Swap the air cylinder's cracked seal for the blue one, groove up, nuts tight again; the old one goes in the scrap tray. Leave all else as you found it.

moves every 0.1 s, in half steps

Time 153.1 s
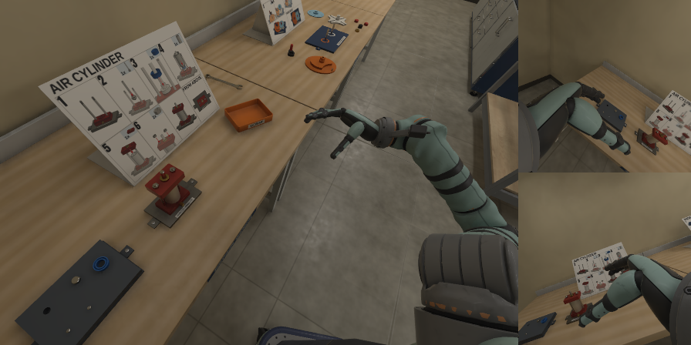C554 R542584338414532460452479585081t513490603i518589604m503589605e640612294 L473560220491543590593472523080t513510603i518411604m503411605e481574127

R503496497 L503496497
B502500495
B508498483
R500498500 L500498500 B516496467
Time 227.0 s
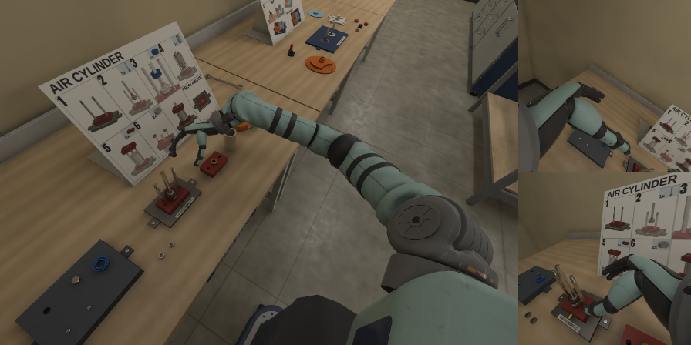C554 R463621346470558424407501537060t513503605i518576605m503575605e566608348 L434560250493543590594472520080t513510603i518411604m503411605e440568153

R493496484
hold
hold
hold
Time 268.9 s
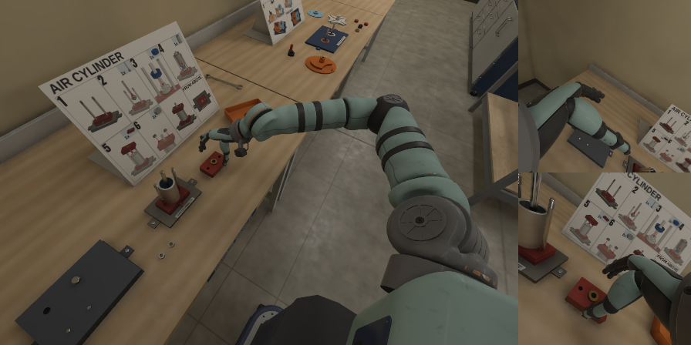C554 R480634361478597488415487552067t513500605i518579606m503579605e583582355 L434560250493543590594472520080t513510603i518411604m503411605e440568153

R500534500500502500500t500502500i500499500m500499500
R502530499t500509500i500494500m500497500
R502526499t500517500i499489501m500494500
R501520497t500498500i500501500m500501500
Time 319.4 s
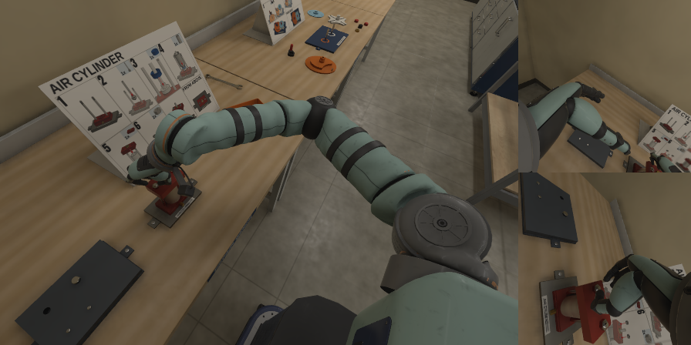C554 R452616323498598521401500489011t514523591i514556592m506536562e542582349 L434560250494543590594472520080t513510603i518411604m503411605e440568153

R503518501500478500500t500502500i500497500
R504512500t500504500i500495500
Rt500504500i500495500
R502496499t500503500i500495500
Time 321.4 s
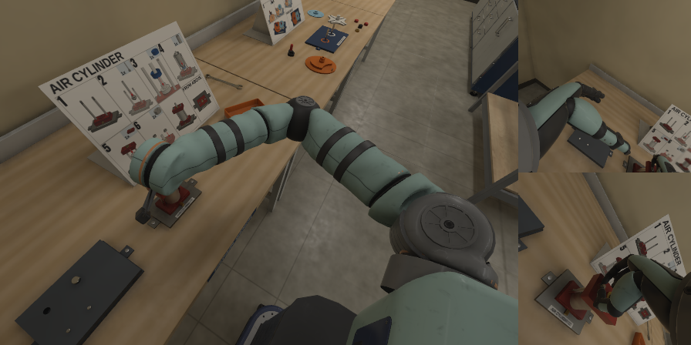C554 R452618323511598518415500552004t513527591i515550592m506537556e531579343 L434560250494543590594472520080t513510603i518411604m503411605e440568153

R502496499t500494501i499507500m500500501
Rt501496500m500500504
R502496499i500504499m500500504
R504492498t501500499i500501499m500500504
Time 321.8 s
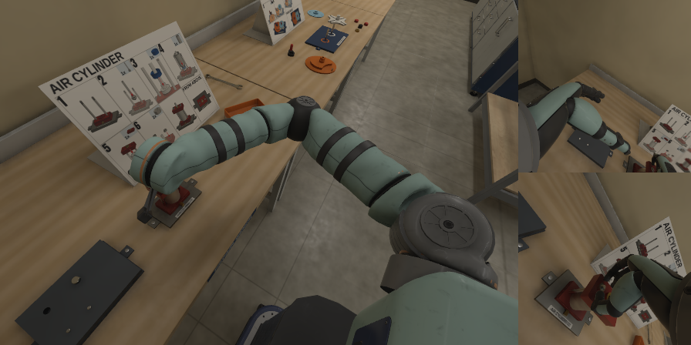C554 R452618323510598518413500550012t514522591i514557592m506536560e531579344 L434560250494543590594472520080t513510603i518411604m503411605e440568153

R504468500
R506442499m500500502
R522424495
R542420490
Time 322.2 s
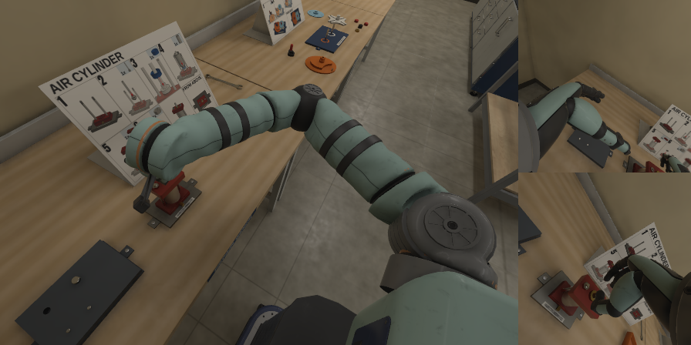C554 R454608322510598518413500550012t514522590i514557591m505536562e532573344 L434560250494543590594472520080t513510603i518411604m503411605e440568153

R565430493499500507500
R582446498498500514500t500497500i500503500
R585464510499498522500t499492500i499508500
R580476522498498529500t498491501i499511500
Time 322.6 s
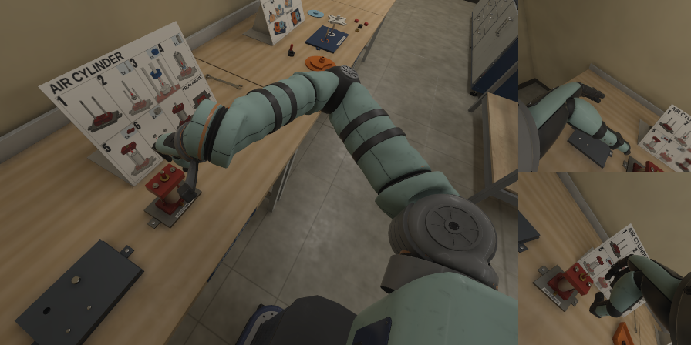C554 R471596323496598518414487549019t513517590i514562592m505536562e547565351 L434560250494543590594472520080t513510603i518411604m503411605e440568153

R574482524497498532500t498492501
R570484524499498531500
R562486521499498527500t499497500
R549490516498498521500
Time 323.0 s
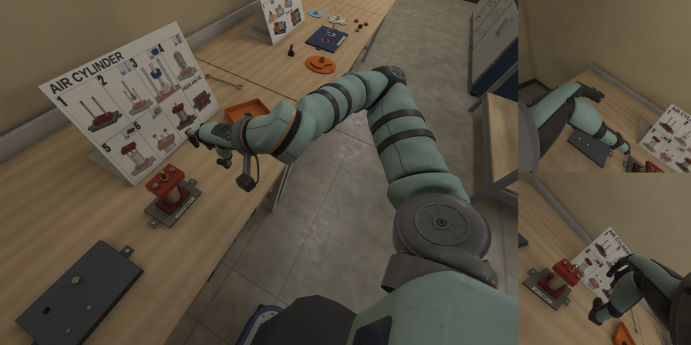C554 R484593328474595517418469547029t512511591i513568591m505536562e571565355 L434560250494543590594472520080t513510603i518411604m503411605e440568153

R527494508499500512500t501499500
hold
hold
hold
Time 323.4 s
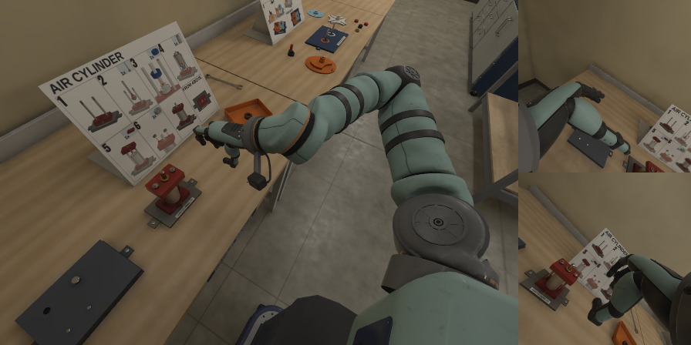C554 R486592328471594516419466548029t513511591i513568591m505536562e578565355 L434560250494543590594472520080t513510603i518411604m503411605e440568153

hold
R504496498
hold
hold
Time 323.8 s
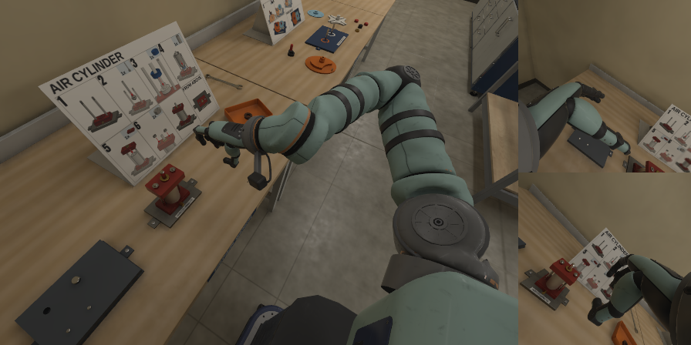C554 R486592328471594516419466548029t513511591i513568591m505536562e578564355 L434560250493543590594472520080t513510603i518411604m503411605e440568153

hold
hold
hold
hold
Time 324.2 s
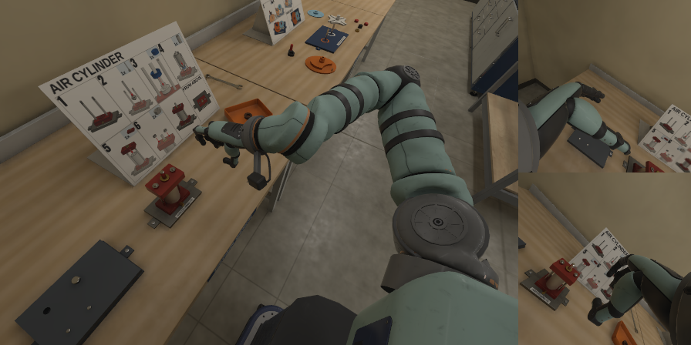C554 R486592328471594516419466548029t513511591i513568591m505536562e578564355 L434560250494543590594472520080t513510603i518411604m503411605e440568153

hold
hold
hold
hold
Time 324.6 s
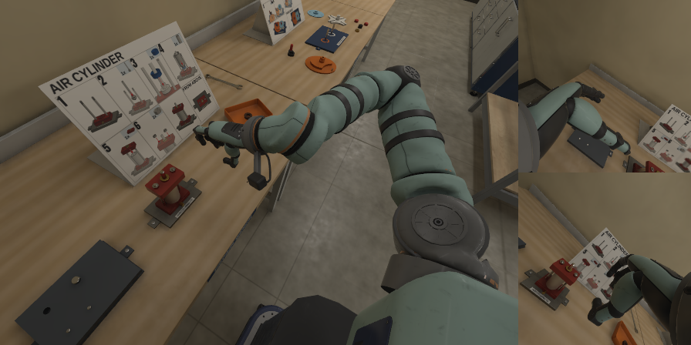C554 R486592328471594516419466548029t513511591i513568591m505536562e578564355 L434560250494543590594472520080t513510603i518411604m503411605e440568153

done
